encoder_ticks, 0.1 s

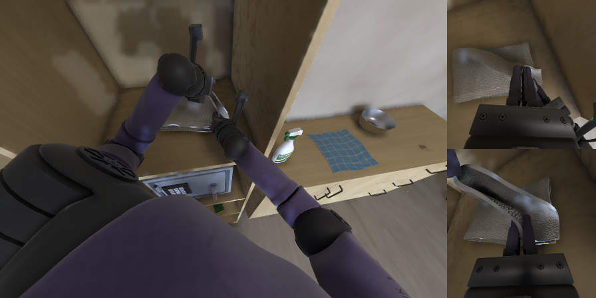R joints 45 -15 -75 69 -4 -32 -110, 363 273 1283, 57 76 -31, 66 -65 -38, 4. L joints 15 45 5 135 24 -101 -145, 361 302 1375, 72 29 -63, 33 -94 -5, 2. Torso joints 710. Head 35 55. Camera 76 46 1623, 47 33 -82, 57 -82 0
2565,1880,1192,2835,2005,1686,794,4,2220,2560,2109,3588,2323,898,403,2,710,2445,2674

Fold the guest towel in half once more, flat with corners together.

2566,1881,1191,2835,2006,1687,793,2,2220,2560,2109,3588,2323,898,403,0,710,2446,2674
